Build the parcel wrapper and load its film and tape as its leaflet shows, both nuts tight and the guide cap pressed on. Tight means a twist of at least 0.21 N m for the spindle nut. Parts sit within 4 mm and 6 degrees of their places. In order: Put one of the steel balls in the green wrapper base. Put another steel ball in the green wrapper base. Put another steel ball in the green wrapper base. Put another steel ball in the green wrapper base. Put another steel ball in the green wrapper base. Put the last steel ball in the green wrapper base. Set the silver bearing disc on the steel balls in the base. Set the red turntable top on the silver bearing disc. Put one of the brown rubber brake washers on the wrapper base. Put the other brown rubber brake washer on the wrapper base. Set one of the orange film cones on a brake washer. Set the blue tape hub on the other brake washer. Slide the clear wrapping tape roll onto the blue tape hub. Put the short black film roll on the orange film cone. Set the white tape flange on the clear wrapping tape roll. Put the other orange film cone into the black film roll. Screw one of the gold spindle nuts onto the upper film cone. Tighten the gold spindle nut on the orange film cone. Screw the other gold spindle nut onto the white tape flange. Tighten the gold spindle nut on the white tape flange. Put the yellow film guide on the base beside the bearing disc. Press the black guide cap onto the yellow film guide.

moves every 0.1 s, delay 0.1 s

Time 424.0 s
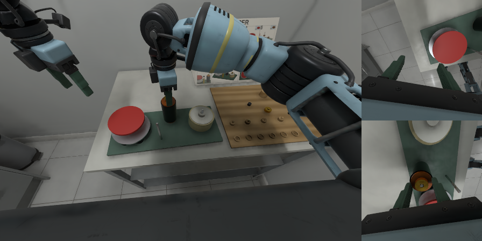C554 R492579329499600500522500402046e564538304 L428560319500600500592500460076e379525263 E495554

hold
R500500500500500500495
hold
R500500500500500500495
hold
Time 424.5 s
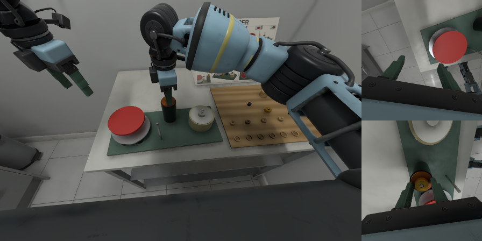C554 R492579329499600500522500402036e564538304 L428560319500600500592500460076e379525263 E495554

R500500500500500500495
hold
R500500500500500500495
hold
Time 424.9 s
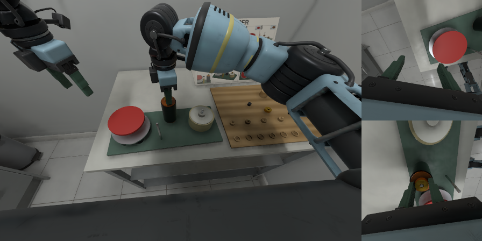C554 R492579329499600500522500402029e564538304 L428560319500600500592500460076e379525263 E495554

hold
hold
R500500500500500500495
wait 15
R500500500500509500500
R500500500500525500500
R500500500500536500500
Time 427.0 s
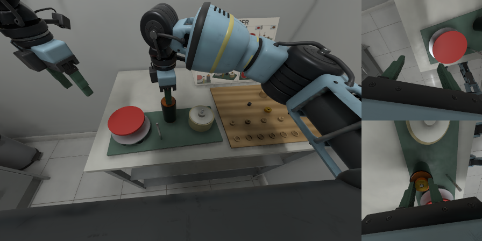C554 R492579329499600500506500400030e564538304 L428560319500600500592500460076e379525263 E495554

R500500500500534500500
R500500500500524500500
R500500500500516500500
R500500500500513500505
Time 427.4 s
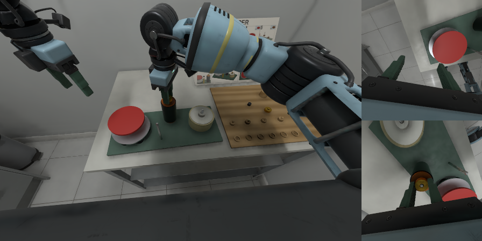C554 R492579329499600500468500405028e564538304 L428560319500600500592500460076e379525263 E495554

R500500500500513500500
R500500500500514500500
R500500500500515500500
R500500500500514500505
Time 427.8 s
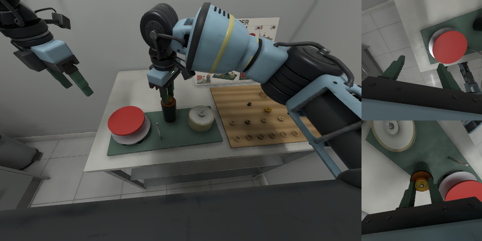C554 R492579329499600501450500413029e564538304 L428560319500600500592500460076e379525263 E495554

R500500500500514500500
R500500500500514500500
R500500500500514500500
R500500500500514500500
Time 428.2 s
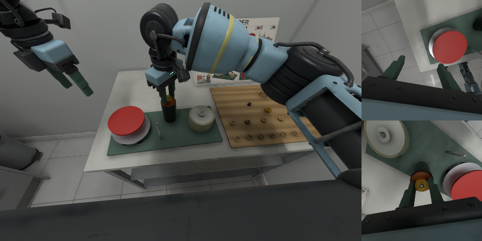C554 R492579329499600501434500425030e564538304 L428560319500600500592500460076e379525263 E495554

R500500500500514500500
R500500500500513500500
R500500500500513500500
R500500500500513500500
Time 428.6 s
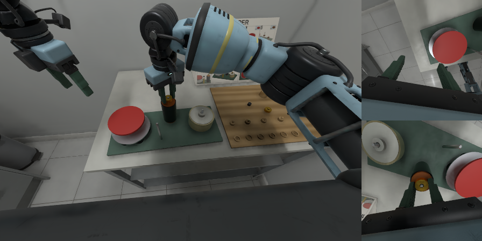C554 R492579329499600501420500440029e564538304 L428560319500600500592500460076e379525263 E495554

R500500500500513500500
R500500500500513500500
R500500500499519500505
R500500500499530500500
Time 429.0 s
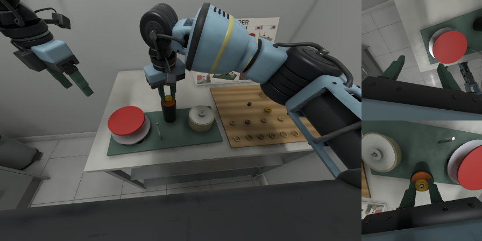C554 R492579329500600501409500459028e564538304 L428560319500600500592500460076e379525263 E495554

R500500500500538500500
R500500500500535500500
R500500500500524500505
R500500500500516500500
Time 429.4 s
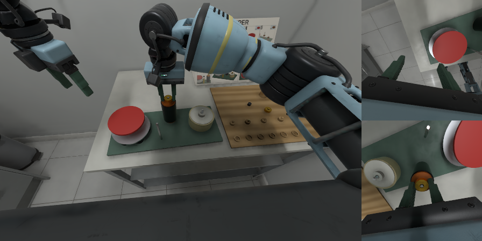C554 R492579329500600501400500505030e564539304 L428560319500600500592500460076e379525263 E495554

R500500500500514500500
R500500500500514500500
R500500500500513500505
R500500500500513500500
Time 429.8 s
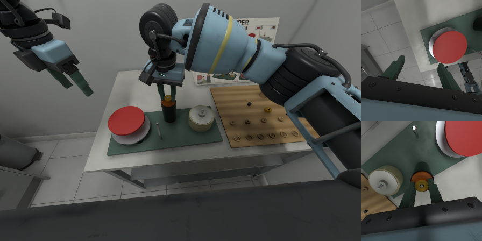C554 R492579329500600501403500525028e564539304 L428560319500600500592500460076e379525263 E495554

R500500500500513500505
R500500500500513500500
R500500500500520500500
R500500500500531500500
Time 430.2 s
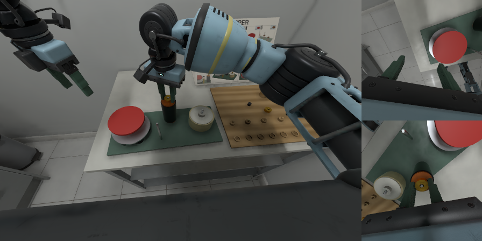C554 R492579329500600501411500546029e564539304 L428560319500600500592500460076e379525263 E495554

R500500500500538500500
R500500500500534500505
R500500500500524500500
R500500500500516500500
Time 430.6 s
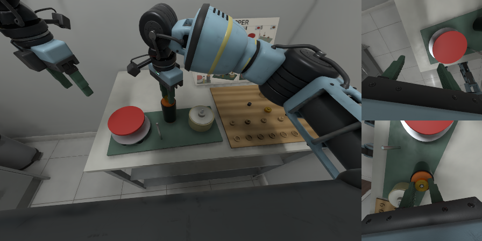C554 R492579329501600500442500581029e563539304 L428560319500600500592500460076e379525263 E495554

R500500500500513500500
R500501500500513500505
R500501500500513500500
R500500500500513500505
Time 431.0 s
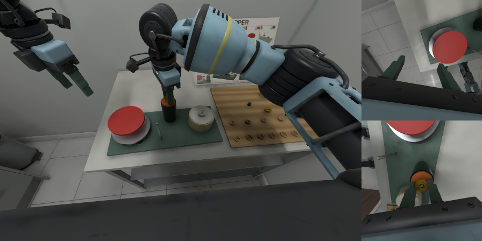C554 R492579329501600500459500591028e563539304 L428560319500600500592500460076e379525263 E495554

R500500500500514500500
R500500500500514500500
R500500500500511500505
R500500500500506500500
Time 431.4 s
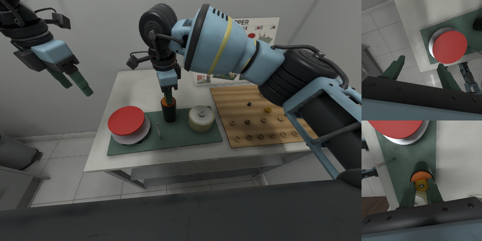C554 R492579329501600500475500597029e563540304 L428560319500600500592500460076e379525263 E495554

hold
hold
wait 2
R500500500500500500517
hold
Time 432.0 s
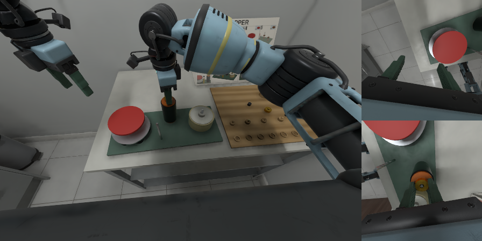C554 R492579329501600500477500597030e563540304 L428560319500600500592500460076e379525263 E495554

hold
hold
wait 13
R500500500500493500500
R500500500500481500500
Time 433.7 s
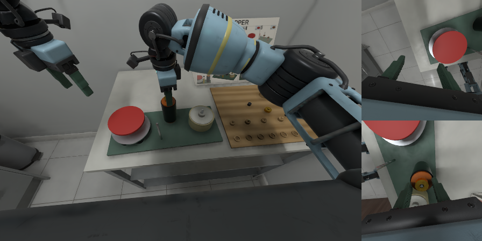C554 R492579329501600500476500597046e563540304 L428560319500600500592500460076e379525263 E495554

R500500500500472500500
R500500500500469500500
R500500500500469500500
R500500500500469500500
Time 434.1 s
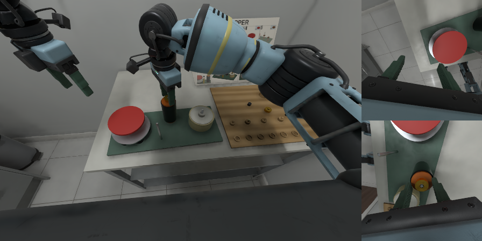C554 R492579329500600500439500579046e563539304 L428560319500600500592500460076e379525263 E495554

R500500500500469500500
R500500500500469500500
R500500500500469500500
R500500500500470500500
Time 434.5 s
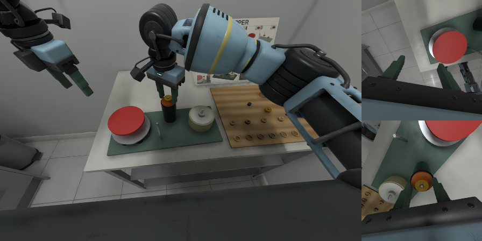C554 R492579329500600500410500543046e564539304 L428560319500600500592500460076e379525263 E495554

R500500500500470500500
R500500500500469501500
R499500501500469501500
R499500501501469500500
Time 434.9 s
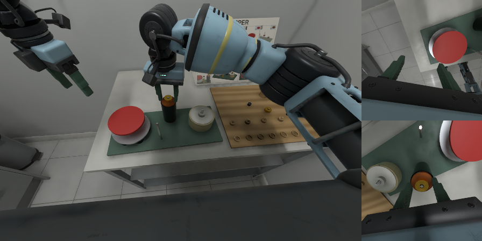C554 R492579329499600500400499499046e564539304 L428560319500600500592500460076e379525263 E495554

R500500500501469500500
R500499499500469500500
R500500500500469500500
R500500500500469500500
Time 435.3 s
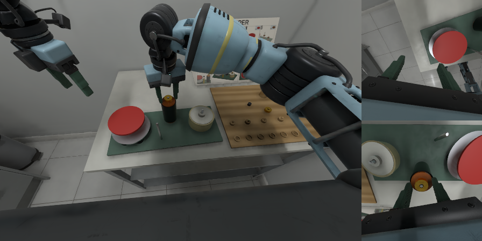C554 R492579329499600501411500454046e564538304 L428560319500600500592500460076e379525263 E495554

R500500500500470500500
R500500500500470500500
R500500500500469500500
R500500500500469500500
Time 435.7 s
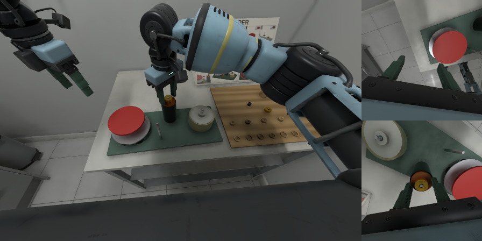C554 R492579329499600500441500419046e564538304 L428560319500600500592500460076e379525263 E495554

R500500500500469500500
R500500500500469500500
R500500500500469500500
R500500500500469500500
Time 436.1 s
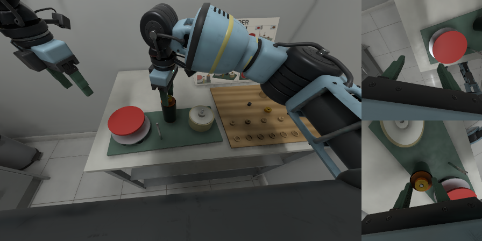C554 R492579329499600500484500401046e564538304 L428560319500600500592500460076e379525263 E495554

R500500500500469500500
R500500500500476500500
R500500500500489500500
hold
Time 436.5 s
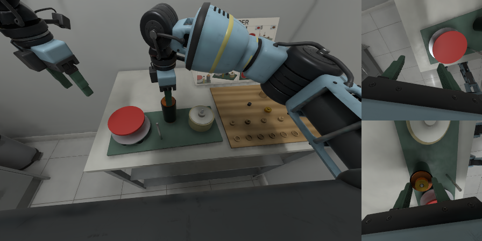C554 R492579329499600500523500403046e564538304 L428560319500600500592500460076e379525263 E495554

hold
R500500499
hold
hold
hold
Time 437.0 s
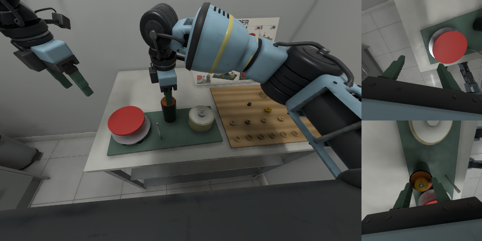C554 R492579329499600500523500403046e564538304 L428560319500600500592500460076e379525263 E495554

R500500500500500500495
hold
R500500500500500500495
R500500500500500500495
R500500500500500500495
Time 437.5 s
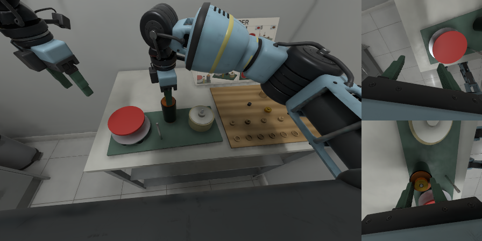C554 R492579329499600500523500403036e564538304 L428560319500600500592500460076e379525263 E495554

R500500500500500500495
R500500500500500500495
R500500500500500500495
hold
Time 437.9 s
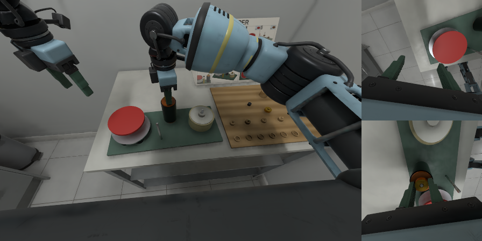C554 R492579329499600500523500403029e564538304 L428560319500600500592500460076e379525263 E495554

hold
R500500500500500500495
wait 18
R500500500500509500500
R500500500500525500500
R501500500500536500500
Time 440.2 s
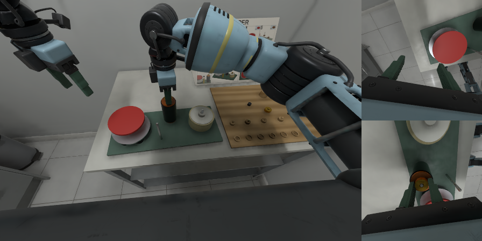C554 R492579329499600500507500400030e564538304 L428560319500600500592500460076e379525263 E495554

R501500500500534500500
R500500500500524500500
R500500500500516500500
R500500500500513500505
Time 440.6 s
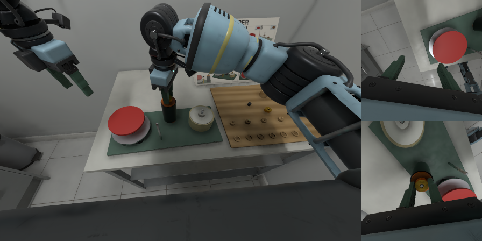C554 R492579329499600500468500405028e564538304 L428560319500600500592500460076e379525263 E495554

R500500500500513500500
R500500500500514500500
R500500500500514500500
R500500500500514500500
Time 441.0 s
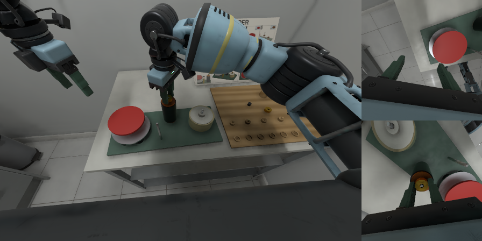C554 R492579329499600501451500413029e564538304 L428560319500600500592500460076e379525263 E495554

R500500500500514500500
R500500500500514500505
R500500500500514500500
R500500500500514500500
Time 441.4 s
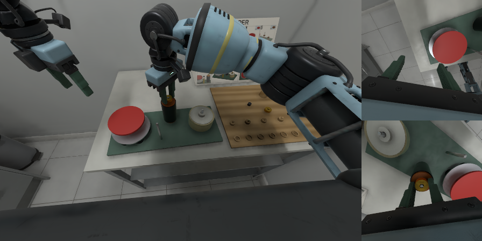C554 R492579329499600501435500424030e564538304 L428560319500600500592500460076e379525263 E495554

R500500500500514500500
R500500500500514500500
R500500500499514500500
R500500500500513500500
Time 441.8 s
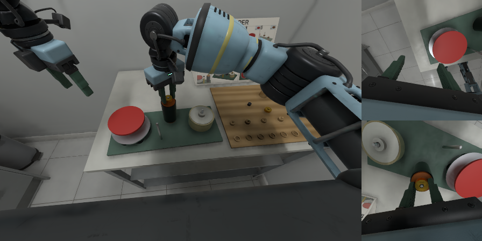C554 R492579329499600500420500440029e564539304 L428560319500600500592500460076e379525263 E495554

R500500500500513500500
R500500500500513500500
R500500500500519500505
R500500500500530500500
